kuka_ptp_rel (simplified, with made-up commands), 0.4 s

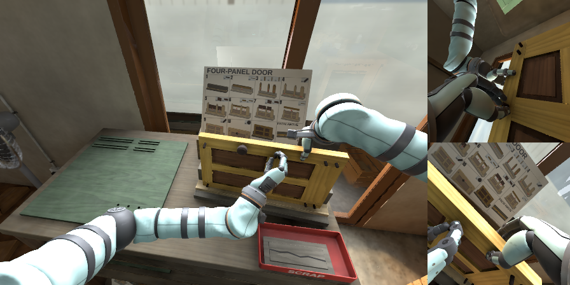R joints 75 47 -56 99 84 -102 95, 557 -123 1095, -1 0 -100, 100 -1 -1, 16, tips 13 23 104, 21 52 105, 6 52 105. L joints 46 22 -66 97 -60 -63 82, 526 -48 1086, 100 -2 -1, 0 64 -77, 10, tips 13 -28 105, 20 -50 106, 5 -52 105. Torso joints 319. Base. Head 14 36. Camera 107 21 1460, 75 20 -63, 25 -97 -1

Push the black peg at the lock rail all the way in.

R: PTP_REL {A1 0.01, A2 0.01, A3 -0.01, A4 0.05, A5 0.01, A6 -0.03, A7 0.05}
R: GRIP(1.4)
L: PTP_REL {A1 0.20, A2 -0.05, A3 0.11, A4 -0.33, A5 -0.02, A6 0.18, A7 0.16}
L: GRIP(0.0)
L: SET_thumb({thumb_x 0.1, thumb_y -4.5, thumb_z 0.1})
L: SET_index({index_x 0.1, index_y 6.2, index_z 0.1})
L: SET_middle({middle_x 0.0, middle_y 6.2, middle_z 0.2})
